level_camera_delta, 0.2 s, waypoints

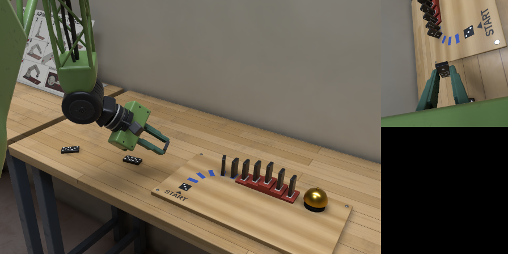R -53 504 854, 74 63 21, -34 64 -69, 23. Base. Camera 579, 1 46 89, 100 -2 0

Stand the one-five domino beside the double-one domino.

R535501491470478483491 B500500500
